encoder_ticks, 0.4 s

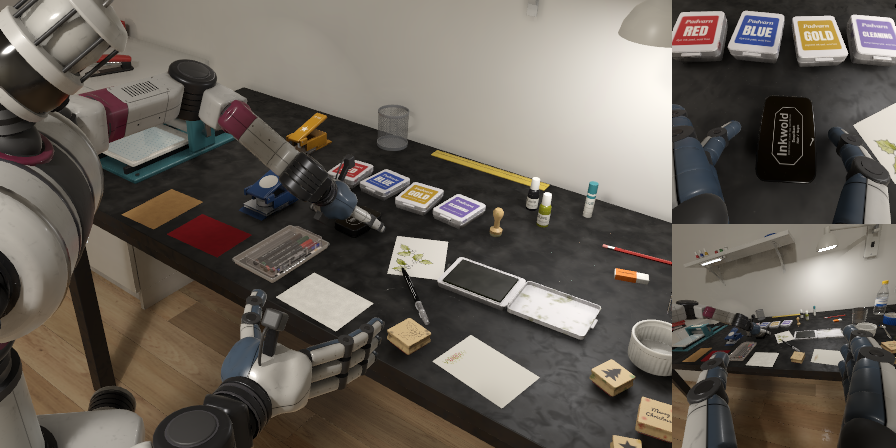R joints 140 94 62 128 -10 -26 12, 561 -231 273, 50 86 -7, 86 -51 -10, 126, tips 0 -75 145, 23 74 147, 0 74 147, -23 74 147. L joints 110 57 74 105 37 81 14, 700 421 22, 50 51 -70, 69 -73 -3, 102, tips 0 62 145, 23 -103 129, 0 -58 146, -23 -103 129. Torso joints 84. Camera 522 -868 795, 9 85 -52, 99 -10 0
3638,3116,2752,3501,1937,1756,2179,126,0,-75,145,23,74,147,0,74,147,-23,74,147,3303,2695,2894,3247,2464,2975,2203,102,0,62,145,23,-103,129,0,-58,146,-23,-103,129,84

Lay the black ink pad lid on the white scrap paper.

3638,3115,2752,3501,1937,1756,2178,126,0,-75,145,23,74,147,0,74,147,-23,74,147,3302,2693,2894,3247,2468,2977,2203,74,0,52,145,23,-102,130,0,-37,146,-23,-103,129,84
